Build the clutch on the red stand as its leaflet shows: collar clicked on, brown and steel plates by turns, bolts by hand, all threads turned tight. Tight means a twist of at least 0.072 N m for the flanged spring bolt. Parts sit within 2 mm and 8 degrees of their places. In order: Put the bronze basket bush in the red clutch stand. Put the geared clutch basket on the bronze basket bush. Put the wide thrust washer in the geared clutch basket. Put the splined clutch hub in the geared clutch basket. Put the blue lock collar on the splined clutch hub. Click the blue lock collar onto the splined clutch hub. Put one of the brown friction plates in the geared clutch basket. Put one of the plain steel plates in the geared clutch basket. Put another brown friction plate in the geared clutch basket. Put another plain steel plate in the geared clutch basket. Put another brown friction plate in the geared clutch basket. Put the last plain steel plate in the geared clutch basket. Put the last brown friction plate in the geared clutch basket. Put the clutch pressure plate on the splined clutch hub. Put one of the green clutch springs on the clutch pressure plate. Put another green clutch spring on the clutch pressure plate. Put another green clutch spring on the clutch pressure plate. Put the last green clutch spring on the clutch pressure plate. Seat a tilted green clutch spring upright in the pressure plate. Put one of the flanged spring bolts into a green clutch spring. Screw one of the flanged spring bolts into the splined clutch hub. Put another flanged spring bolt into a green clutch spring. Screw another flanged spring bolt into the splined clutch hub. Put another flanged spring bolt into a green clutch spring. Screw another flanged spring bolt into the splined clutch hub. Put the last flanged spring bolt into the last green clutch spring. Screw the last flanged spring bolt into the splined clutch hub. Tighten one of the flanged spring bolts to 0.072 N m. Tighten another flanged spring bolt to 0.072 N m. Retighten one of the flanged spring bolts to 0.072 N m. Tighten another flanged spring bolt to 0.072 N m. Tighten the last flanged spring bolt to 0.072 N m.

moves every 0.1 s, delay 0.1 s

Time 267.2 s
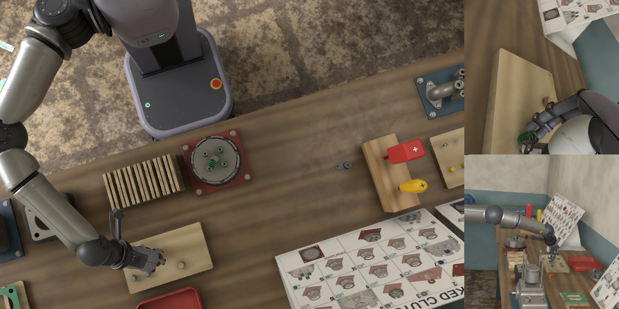C583 R449768218500600500592500462009t513527604i520548606m505550606r492534552e385703282

Rt501508498r500500498
R503491505500498500500
R507476512500494500500
R512467522500488500500r499501499
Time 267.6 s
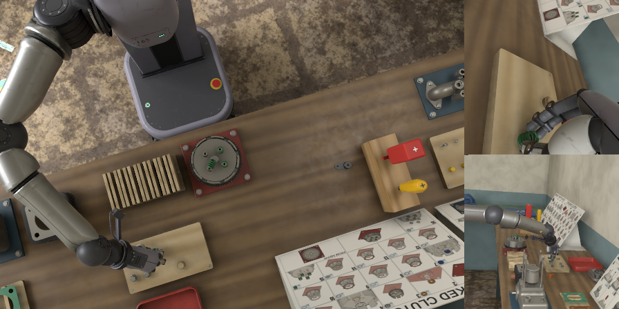C583 R449768218500600500593500462009t513527604i520548605m505550605r492534550e385702282

R518467532500482500500
R521473539500478500500
R523479541500477500500
R524485542500476500500
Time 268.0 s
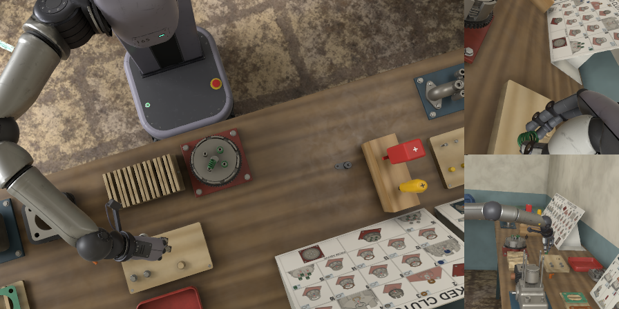C583 R454757227500600500598500480009t513527604i520548605m505550605r491535549e382697283

R524491543500476500500
R524494543500476500500
R524495543500476500500e506502497
R524494542500476500500
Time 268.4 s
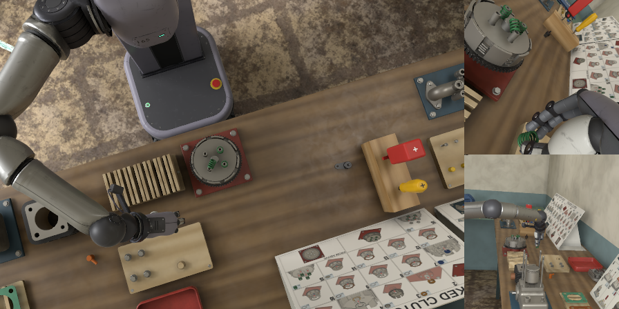C583 R461753242500600499600500508009t513527604i520548605m505550605r491535549e383696284

R524492542501476500500
R524490542501476500500
R524490543500476500500
R524489543500476500500
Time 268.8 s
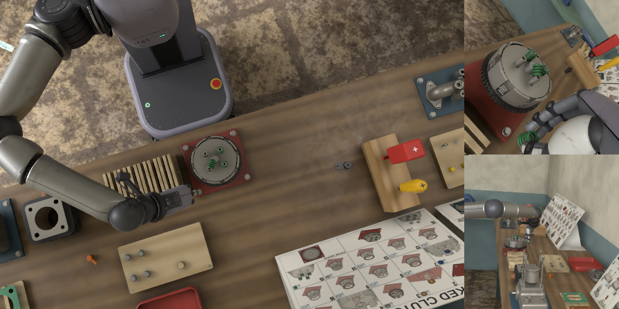C583 R469751256500600500593500536009t513527604i520548605m505550605r491535549e386695283

R524488543500477500500
R524487542500477500500
R524487542500476500500
R520490535500480500500
